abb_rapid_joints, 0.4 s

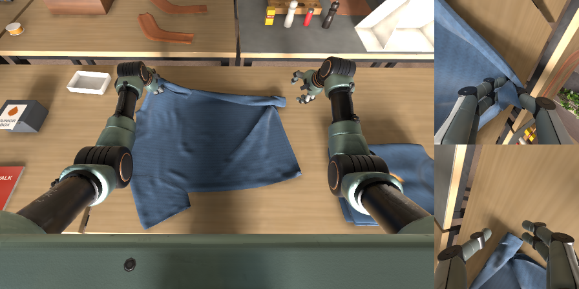R joints 37 13 63 19 -69 144, 720 -326 867, 52 9 -85, -73 -47 -50, 51, tips 0 -35 146, 12 34 147, -12 34 147. L joints 40 2 53 7 -54 -168, 769 244 856, 64 -6 -77, 75 27 60, 0, tips 0 5 142, 12 -8 145, -12 -7 145. Torso joints 726. Base. Head 0 60. Camera 121 0 1470, 49 0 -87, 0 -100 0
T_ROB_R: MoveAbsJ [36.6,12.8,62.8,19.0,-68.9,143.6], vmax, fine, tool0;
T_ROB_R: g_MoveTo 51.5;
T_ROB_R: Set_thumb [0.0,-34.9,145.7];
T_ROB_R: Set_index [11.5,33.9,146.8];
T_ROB_R: Set_middle [-11.5,33.5,146.8];
T_ROB_L: MoveAbsJ [40.1,2.2,53.2,6.9,-53.5,-168.2], vmax, fine, tool0;
T_ROB_L: g_MoveTo 0.0;
T_ROB_L: Set_thumb [0.0,4.6,141.9];
T_ROB_L: Set_index [11.5,-8.4,145.1];
T_ROB_L: Set_middle [-11.5,-7.4,144.9];
Set_torso [726.2];
Set_base [0.0,0.0,0.0];
Set_head [0.0,60.2];

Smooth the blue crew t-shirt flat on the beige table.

T_ROB_R: MoveAbsJ [30.3,13.8,70.0,21.7,-68.8,147.9], vmax, fine, tool0;
T_ROB_R: g_MoveTo 44.4;
T_ROB_R: Set_thumb [0.0,-32.5,145.8];
T_ROB_R: Set_index [11.5,31.7,146.8];
T_ROB_R: Set_middle [-11.5,31.4,146.8];
T_ROB_L: Set_thumb [0.0,-12.5,131.7];
T_ROB_L: Set_index [11.5,7.7,137.5];
T_ROB_L: Set_middle [-11.5,8.1,137.5];
Set_base [0.1,0.0,0.0];
Set_head [0.0,60.1];
